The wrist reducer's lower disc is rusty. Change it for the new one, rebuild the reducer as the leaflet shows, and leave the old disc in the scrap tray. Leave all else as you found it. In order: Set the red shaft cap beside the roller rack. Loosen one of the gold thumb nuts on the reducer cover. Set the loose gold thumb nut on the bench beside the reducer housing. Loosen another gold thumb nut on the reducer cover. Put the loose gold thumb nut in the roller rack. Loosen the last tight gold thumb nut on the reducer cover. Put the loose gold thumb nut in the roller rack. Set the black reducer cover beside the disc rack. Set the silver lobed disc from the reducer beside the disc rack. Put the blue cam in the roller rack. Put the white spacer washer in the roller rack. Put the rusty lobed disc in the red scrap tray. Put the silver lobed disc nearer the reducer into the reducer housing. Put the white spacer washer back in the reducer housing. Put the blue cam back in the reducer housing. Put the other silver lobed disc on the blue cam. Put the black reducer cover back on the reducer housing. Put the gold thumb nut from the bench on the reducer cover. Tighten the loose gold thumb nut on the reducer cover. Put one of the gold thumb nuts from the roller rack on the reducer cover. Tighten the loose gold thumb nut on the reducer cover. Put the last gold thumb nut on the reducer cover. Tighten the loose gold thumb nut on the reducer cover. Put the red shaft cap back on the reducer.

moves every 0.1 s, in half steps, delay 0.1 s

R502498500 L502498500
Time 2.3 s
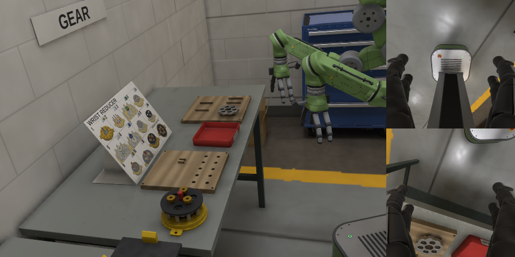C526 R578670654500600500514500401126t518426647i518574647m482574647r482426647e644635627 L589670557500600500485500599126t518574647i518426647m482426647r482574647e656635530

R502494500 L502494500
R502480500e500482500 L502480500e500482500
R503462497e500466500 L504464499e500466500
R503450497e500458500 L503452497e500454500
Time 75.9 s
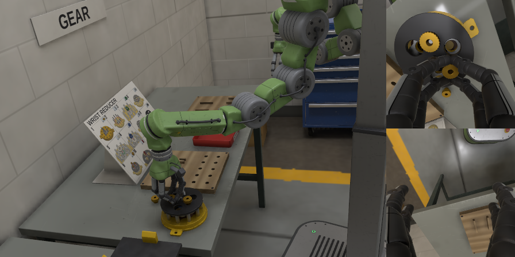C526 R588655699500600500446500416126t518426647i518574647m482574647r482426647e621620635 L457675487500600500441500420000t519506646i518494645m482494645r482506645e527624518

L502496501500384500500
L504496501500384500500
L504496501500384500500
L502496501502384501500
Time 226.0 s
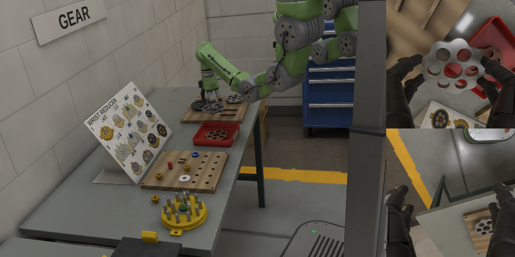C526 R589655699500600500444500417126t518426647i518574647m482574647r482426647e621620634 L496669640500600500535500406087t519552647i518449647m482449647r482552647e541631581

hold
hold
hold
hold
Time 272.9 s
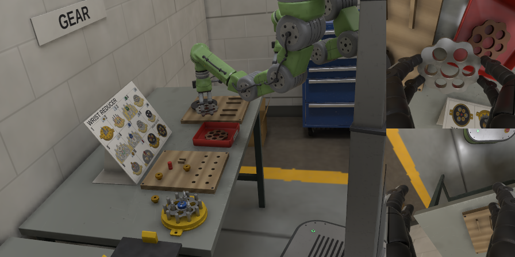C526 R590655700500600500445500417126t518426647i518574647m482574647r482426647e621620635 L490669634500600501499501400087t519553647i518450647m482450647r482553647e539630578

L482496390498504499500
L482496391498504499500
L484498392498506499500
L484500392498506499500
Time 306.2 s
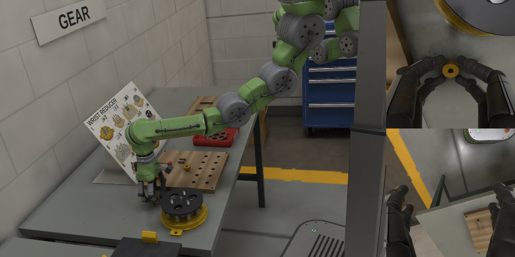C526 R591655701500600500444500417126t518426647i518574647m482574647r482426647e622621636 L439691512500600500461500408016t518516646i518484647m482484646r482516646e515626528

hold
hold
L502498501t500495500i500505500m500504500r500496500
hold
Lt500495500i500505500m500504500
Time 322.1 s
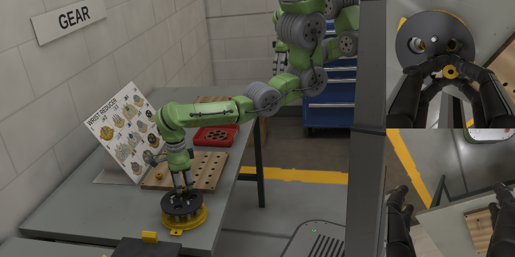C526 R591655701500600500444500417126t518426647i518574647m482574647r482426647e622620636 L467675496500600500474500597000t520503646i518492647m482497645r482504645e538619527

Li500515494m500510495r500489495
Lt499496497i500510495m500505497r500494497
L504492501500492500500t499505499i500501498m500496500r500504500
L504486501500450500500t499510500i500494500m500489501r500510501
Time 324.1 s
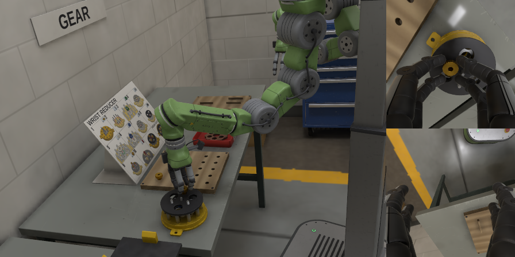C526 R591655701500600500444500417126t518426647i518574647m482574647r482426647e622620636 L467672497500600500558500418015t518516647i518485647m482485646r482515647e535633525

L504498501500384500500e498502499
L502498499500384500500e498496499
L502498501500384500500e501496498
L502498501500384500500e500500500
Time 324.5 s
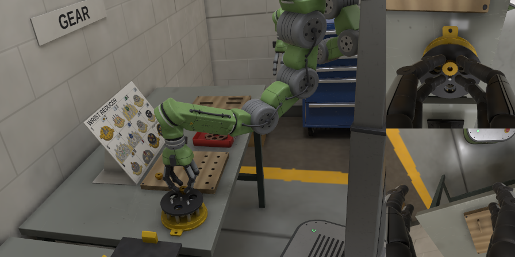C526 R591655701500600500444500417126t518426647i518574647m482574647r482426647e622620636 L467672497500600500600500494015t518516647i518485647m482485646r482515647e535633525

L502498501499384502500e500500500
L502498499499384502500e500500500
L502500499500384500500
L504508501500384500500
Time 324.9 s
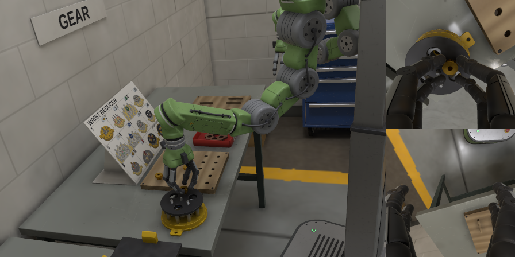C526 R591655701500600500444500417126t518426647i518574647m482574647r482426647e622620636 L467672497500600500576500566015t518516647i518485647m482485646r482515647e535633525

L502514501499392502500
L502510501499432502500
L502502501500476500500
hold
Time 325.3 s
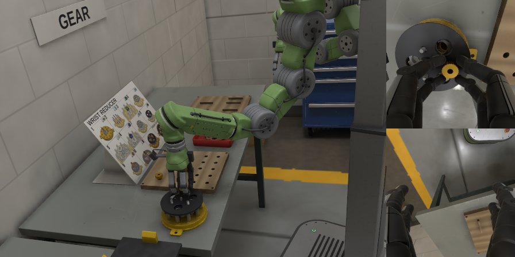C526 R591655701500600500444500417126t518426647i518574647m482574647r482426647e622620636 L467675497500600500522500598015t518516647i518485647m482485646r482515647e534637525

hold
Lt500495500i500505500m500504500r500495500
hold
Lt500495500i500505500m500504500r500494500
Lt500495500i500505500m500505500r500494500
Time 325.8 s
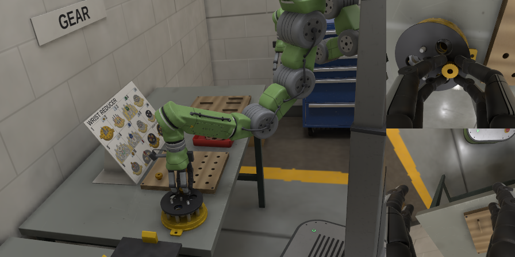C526 R591655701500600500444500417126t518426647i518574647m482574647r482426647e622620636 L467675497500600500522500598008t518512647i518488647m482488646r482511647e534637525

Lt500494500i500500499m500505500r500494500
L504498499500508500500m500505500
L504500499500550500500t500495499i500499499m500505500r500496499
L502500499500594500500t500496498i500505498m500504498r500495497
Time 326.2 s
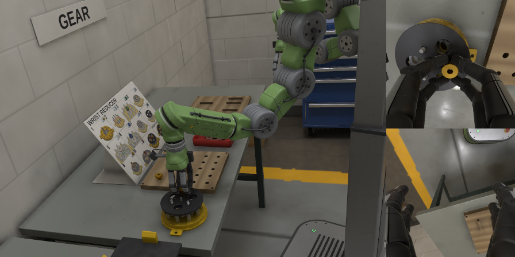C526 R591655701500600500444500417126t518426647i518574647m482574647r482426647e622620636 L467675497500600500530500596004t519507648i518487647m482491647r482507647e534637525

L502498499500614500500t500492496i500513496m500510495r500488494
L502498499502616501500t500489494i500518493m500515492r500482491
L502498501502616501500t499489494i500518492m500516492r500482491
L502498501499616502500
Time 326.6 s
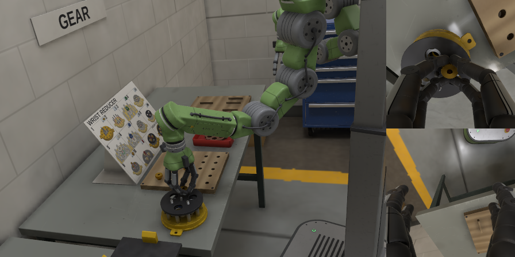C526 R591655701500600500444500417126t518426647i518574647m482574647r482426647e622620636 L467675496500600501591500541000t519504646i518491646m482493646r482505646e535634525

L502498501499616502500i500516493
L504496501500616500500
L504496501500618500500
L503498503500616500500
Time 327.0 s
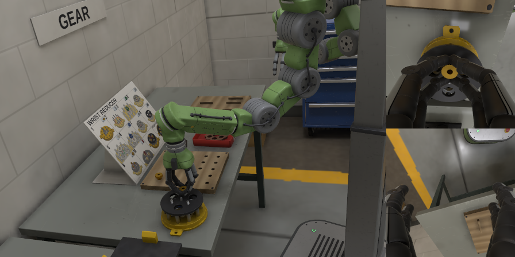C526 R591655701500600500444500417126t518426647i518574647m482574647r482426647e622620636 L467675496500600500589500455000t519504645i518491646m482493646r482505646e536631526

L503498503500616500500
L503498503500616500500
L503496503500618500500
L505498503500618500500
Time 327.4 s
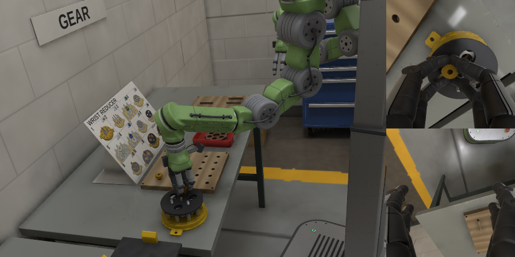C526 R591655701500600500444500417126t518426647i518574647m482574647r482426647e622620636 L467675496500600500531500405000t519504645i518492646m482494646r482505646e536629526

L505498503500616500500
L506498502500616500500
L506498502500616500500
L506498502500616500500
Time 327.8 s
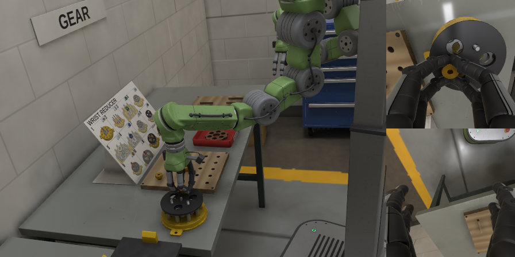C526 R591655701500600500444500417126t518426647i518574647m482574647r482426647e622620636 L467675496500600500437500423000t519504646i518492646m482494646r482505646e537624526

L506498502500616500500
L506498502500616500500
L506498502500618500500
L506498502500616500500
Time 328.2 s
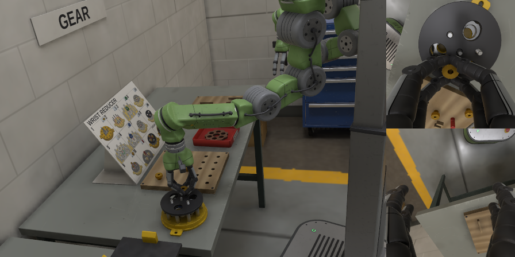C526 R591655701500600500444500417126t518426647i518574647m482574647r482426647e622620636 L467675497500600500400500501000t519504646i518492646m482494646r482505646e538621526

L506498502500616500500
L504498499500616500500
L504498499500616500500
L504498499500608500500
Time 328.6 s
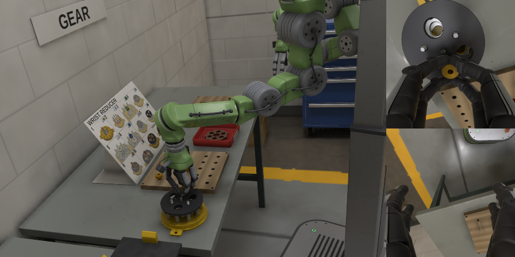C526 R591655701500600500444500417126t518426647i518574647m482574647r482426647e622620636 L467675497500600500430500571000t519504646i518492646m482494646r482505646e538618527

L504498499500566500500
L504498501500522500500
hold
Lt499492496i500513494m500512494r500485493
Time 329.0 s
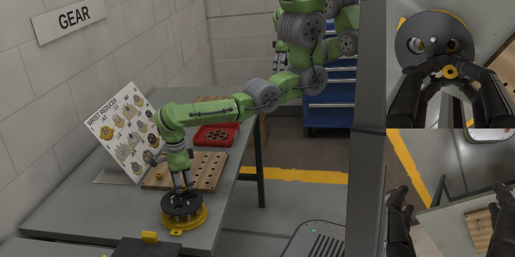C526 R591655701500600500444500417126t518426647i518574647m482574647r482426647e622620636 L467675497500600500474500597000t519504646i518492646m482494646r482505646e538616527

L504496499t499494498i500510496m500510496r500488495
Lt499498498i500506497m500505497r500493496
L504494499502492501500t499505500i500499500m500497500r500502499
L504486499502450501500t499510501i500494501m500492501r500508500
L504480501500406500500t499510501i500493501m500491501r500509500
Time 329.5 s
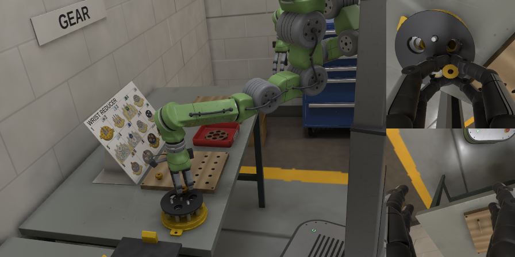C526 R591655701500600500444500417126t518426647i518574647m482574647r482426647e622620636 L467674497500600501459499591003t519510646i518491646m482491646r482508646e538616526

L504482501498386499500t499508501i500493501m500492501r500509501
L504492501500384500500t500503500m500497500
L502498501500384500500t500500499i500499500r500502500
L500500500500384500500t500498500r500499500
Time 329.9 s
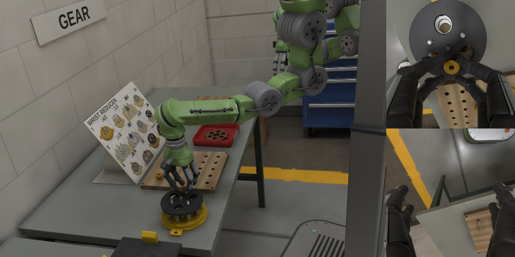C526 R591655701500600500444500417126t518426647i518574647m482574647r482426647e622620636 L468672497500600501407500537017t518517647i518484647m482484647r482516647e538619526

L502500501500384500500t500499500r500499500
L502500499500384500500
L502498499500384500500
L502498501500382500500
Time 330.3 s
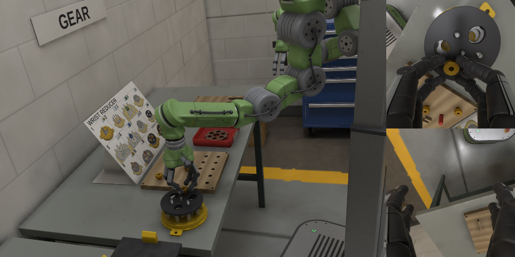C526 R591655701500600500444500417126t518426647i518574647m482574647r482426647e622620636 L467672496499600500412500452015t518515647i518484647m482484647r482515647e538623526

L502498501500382500500
L502498501500384500500
L504500501502386499500
L502498501502384501500
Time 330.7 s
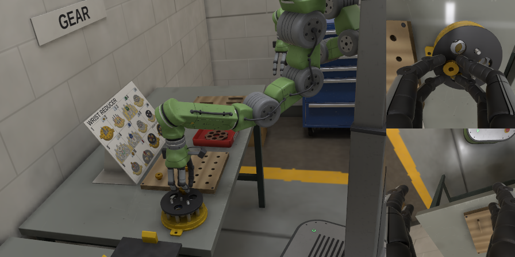C526 R591655701500600500444500417126t518426647i518574647m482574647r482426647e622620636 L467672497500600500483500401015t518515647i518484647m482484647r482515647e537627526

L502498499500384500500
L502498501500384500500
L502498501500384500500
L502498499500384500500
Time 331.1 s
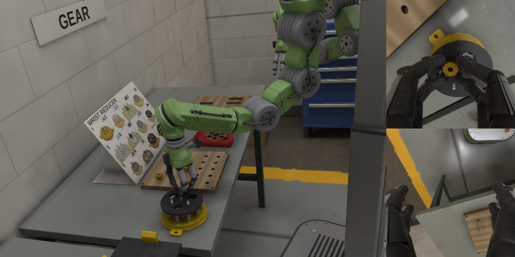C526 R591655701500600500444500417126t518426647i518574647m482574647r482426647e622620636 L467672497500600500566500425015t518515647i518484647m482484647r482515647e536631526

L502498499502384501500
L502498501502384501500
L502498501500384500500
L502498501500384500500
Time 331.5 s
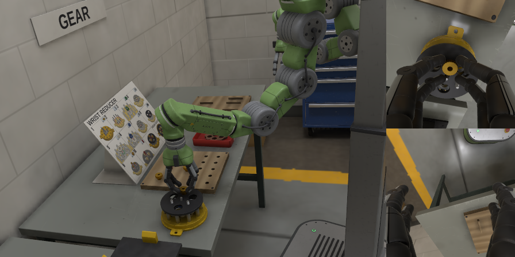C526 R591655701500600500444500417126t518426647i518574647m482574647r482426647e622620636 L467672497500600500599500515015t518515647i518484647m482484647r482515647e534636525

L502498501500384500500
L504500501500384500500
L504508501500384500500
L502516499502392501500
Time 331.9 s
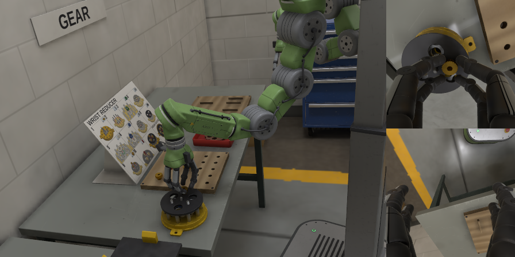C526 R591655701500600500444500417126t518426647i518574647m482574647r482426647e622620636 L467673497500600500550500587015t518515647i518484647m482484647r482515647e534639525

L502510499502434501500
L502502501500476500500
hold
hold
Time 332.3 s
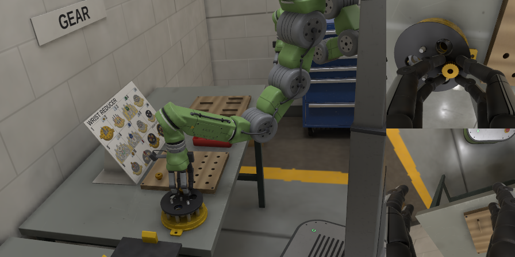C526 R591655701500600500444500417126t518426647i518574647m482574647r482426647e622620636 L467675497500600500522500598015t518515647i518484647m482484647r482515647e533640524

Lt500497500i500504500m500503500r500497500
Lt500495500i500506500m500505500r500494500
Lt500495500m500505500
Lt500495500i500506500m500505500r500494500
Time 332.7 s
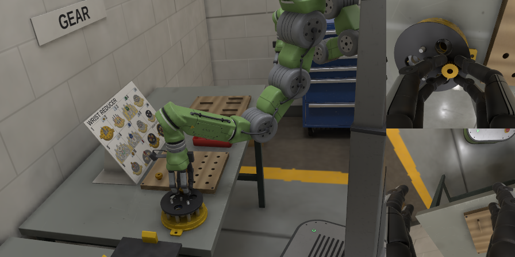C526 R591655701500600500444500417126t518426647i518574647m482574647r482426647e622620636 L467675497500600500522500598008t518511647i518488647m482488647r482511647e533640524

Li500501499m500506500r500494500
L504498499500510500500t500500499m500506500r500494500
L504498499500550500500t500497499i500506498m500503499r500497499
L502498501499594502500t500493497i500512496m500507496r500493496
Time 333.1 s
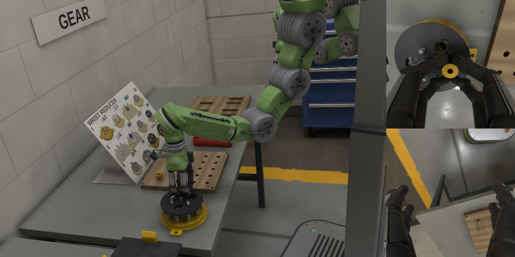C526 R591655701500600500444500417126t518426647i518574647m482574647r482426647e622620636 L467675496500600500538500592006t519510647i518488647m482492647r482507648e534640524

L502498501499612502500t500490496i500516494m500511494r500488493
L504496501498616499500t500490496i500517493m500513493r500486493
L504496501498616499500t500490495i500517492m500514493r500485492
L504496501500616500500m500515492r500484492
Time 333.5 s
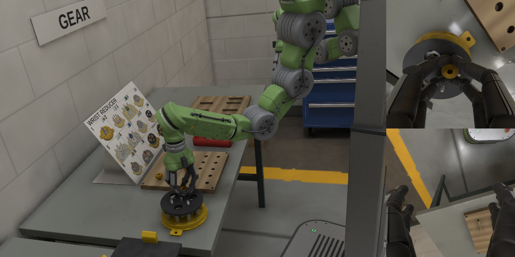C526 R591655701500600500444500417126t518426647i518574647m482574647r482426647e622620636 L467675497500600500592500540000t519506646i518492646m482494646r482506646e534638525

L504496501500616500500t499491496i500517492
L504496501500616500500
L504496501500616500500
L504496501500616500500
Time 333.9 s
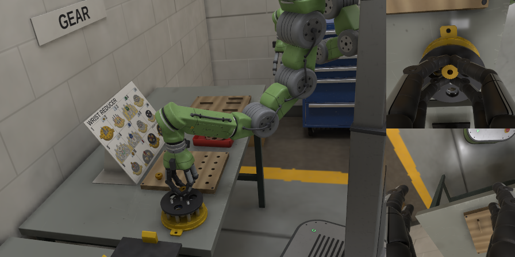C526 R591655701500600500444500417126t518426647i518574647m482574647r482426647e622620636 L467675496500600500583500445000t519505645i518493646m482494646r482505646e535635525

L504496501500616500500
L504496501500618500500
L504496501500616500500
L506496502499616502500
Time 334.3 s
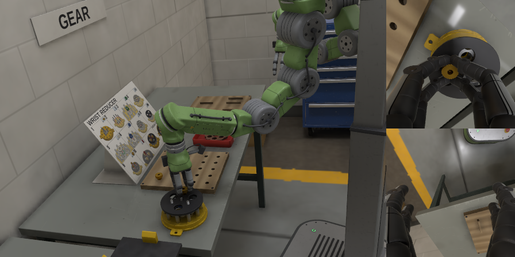C526 R591655701500600500444500417126t518426647i518574647m482574647r482426647e622620636 L467675496500600500520500402000t519505646i518493646m482494646r482505646e536633525

L506496502499616502500
L506496502498616499500
L506496502498618499500
L506496502500616500500
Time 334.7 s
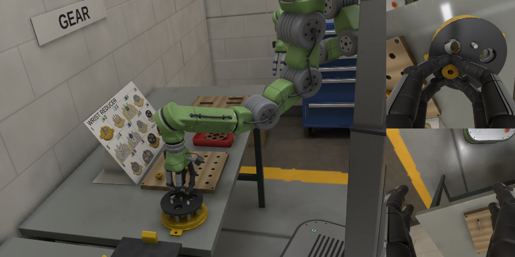C526 R591655701500600500444500417126t518426647i518574647m482574647r482426647e622620636 L467675497500600500428500430000t519505646i518493646m482494646r482506646e537629526

L506496502500616500500
L504496501500616500500
L504496501500616500500
L506496502500618500500
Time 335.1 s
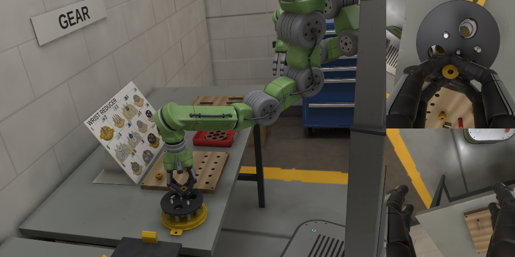C526 R591655701500600500444500417126t518426647i518574647m482574647r482426647e622620636 L467675497500600500400500501000t519506646i518493646m482494646r482506646e537626526

L504496499500618500500
L504496501500616500500
L504496501500616500500
L504496501502608501500
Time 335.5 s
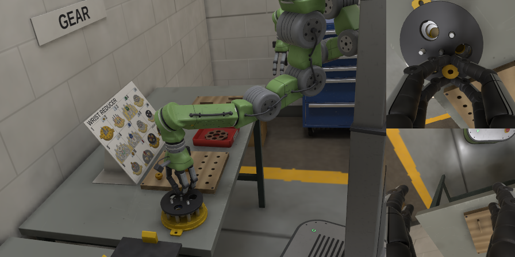C526 R591655701500600500444500417126t518426647i518574647m482574647r482426647e622620636 L467675497500600499438501578000t519505646i518493646m482494646r482506646e538622526

L504496499502566501500
L504496499500522500500
Le506472502
hold
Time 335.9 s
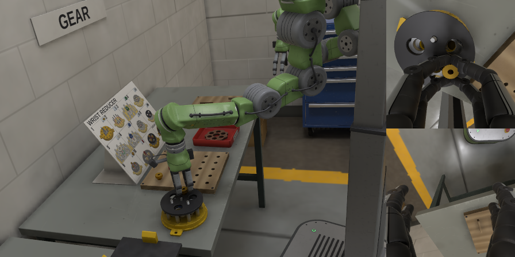C526 R591655701500600500444500417126t518426647i518574647m482574647r482426647e622620636 L467675497500600500475500597000t519505646i518493646m482494646r482506646e538620526

Re500502500 L504496501500500500500e502482501
hold
hold
hold
